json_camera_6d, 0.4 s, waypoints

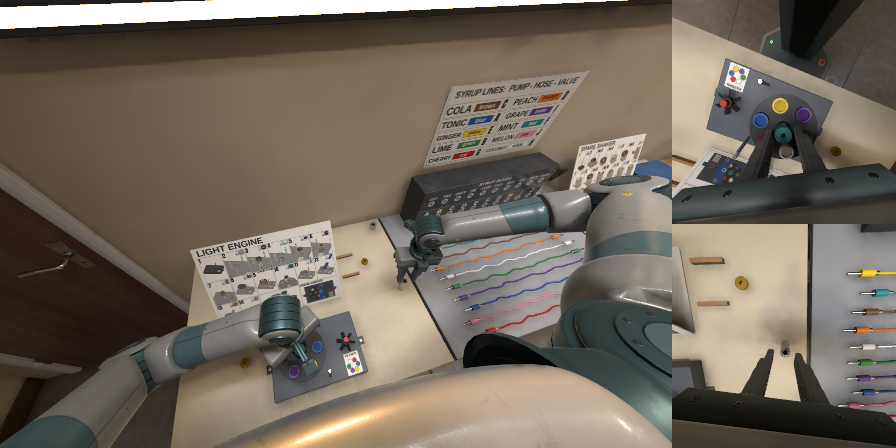R 244 188 778, 0 65 76, 99 -8 7, 38. L -100 341 608, 0 65 76, -70 55 -46, 37. Base. Camera 810, 0 -65 -76
{"right": {"position": [0.244, 0.188, 0.778], "rotation": [-0.102, -0.759, 0.643, 0.995, -0.077, 0.066], "gripper": 0.038}, "left": {"position": [-0.100, 0.341, 0.608], "rotation": [0.717, 0.531, -0.453, -0.698, 0.546, -0.464], "gripper": 0.037}, "base": [0.000, 0.000, 0.000]}

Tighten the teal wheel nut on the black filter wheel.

{"right": {"position": [0.244, 0.188, 0.777], "rotation": [-0.102, -0.759, 0.643, 0.995, -0.078, 0.066], "gripper": 0.038}, "left": {"position": [-0.100, 0.341, 0.608], "rotation": [0.721, 0.528, -0.449, -0.693, 0.549, -0.468], "gripper": 0.020}, "base": [0.000, 0.000, 0.000]}
